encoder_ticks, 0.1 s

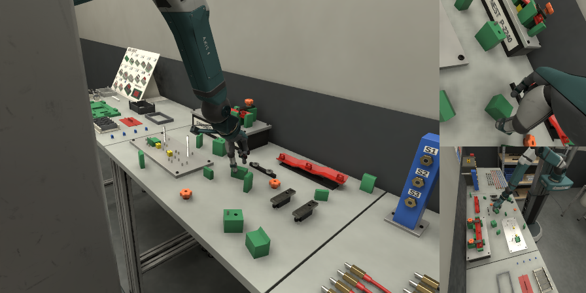R joints 84 59 98 -15 -19, 130 -597 30, -19 -7 -98, 37 -93 0, 33, tips 15 14 124, 15 79 125, 7 43 74. Torso joints 795. Base. Camera -421 -44 445, 69 -59 -42, -64 -77 3
2999,2720,3161,1873,1829,33,15,14,124,15,79,125,7,43,74,795,0,0,2048

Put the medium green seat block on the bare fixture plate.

2998,2731,3155,1867,1830,32,15,14,124,15,79,125,7,43,74,795,0,0,2048
